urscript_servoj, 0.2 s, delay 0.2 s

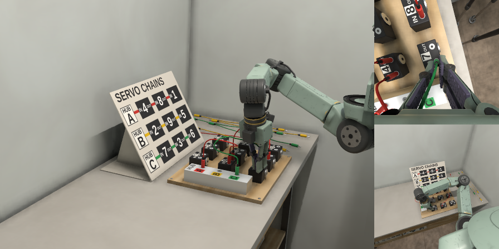R joints 27 109 -75 125 -60 104 -151, 494 174 75, -7 -25 -97, -95 31 -1, 9. Torso joints 600. Base. Camera 175 1448 604, 38 -87 -30, -91 -41 3
servoj([0.4795, 1.8954, -1.3131, 2.1752, -1.0406, 1.8201, -2.6372])
rq_move(235)
set_torso([0.600])
set_base([0.000, 0.000, 0.0000])

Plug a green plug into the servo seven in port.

servoj([0.4839, 1.8945, -1.3112, 2.1818, -1.0452, 1.8189, -2.6367])
rq_move(244)
set_base([0.000, 0.000, -0.0001])
